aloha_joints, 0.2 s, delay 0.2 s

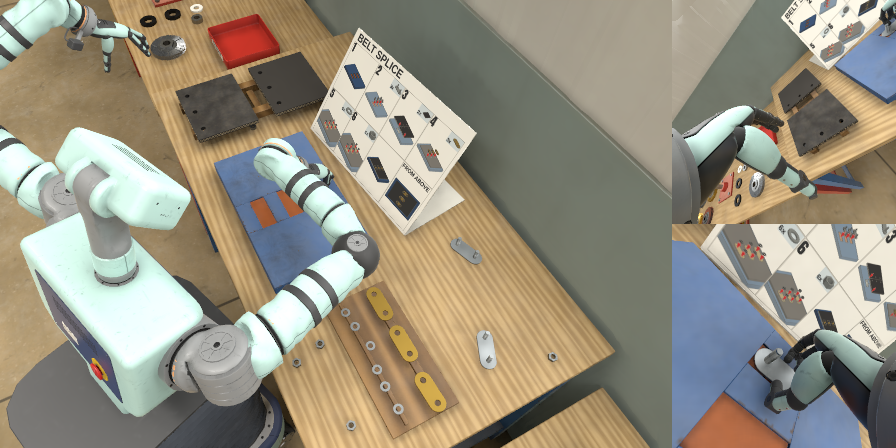R joints 98 27 -72 91 93 -123 144, 565 17 879, 0 0 -100, 94 -35 0, 18, tips 13 17 91, 14 58 91, 5 38 54. L joints 94 127 -61 104 142 -83 19, 420 483 1102, 0 0 -100, -99 17 0, 81, tips 13 10 103, 18 -89 104, 3 -90 105. Torso joints 155. Base. Camera 32 -542 1887, 41 38 -83, 68 -73 0
[1.635, 2.219, -1.073, 1.814, 2.485, -1.448, 0.340, 1.00, 0.013, 0.010, 0.103, 0.018, -0.089, 0.104, 0.003, -0.090, 0.105, 1.710, 0.477, -1.256, 1.595, 1.625, -2.146, 2.512, 0.23, 0.013, 0.017, 0.091, 0.014, 0.058, 0.091, 0.005, 0.038, 0.054, 0.155, 0.000, 0.000, 0.000]

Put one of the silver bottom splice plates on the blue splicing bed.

[1.635, 2.219, -1.072, 1.815, 2.485, -1.448, 0.340, 1.00, 0.013, 0.010, 0.103, 0.018, -0.089, 0.104, 0.003, -0.090, 0.105, 1.709, 0.478, -1.256, 1.597, 1.625, -2.145, 2.512, 0.33, 0.011, 0.011, 0.091, 0.013, 0.067, 0.091, 0.005, 0.037, 0.057, 0.155, 0.000, 0.000, 0.000]
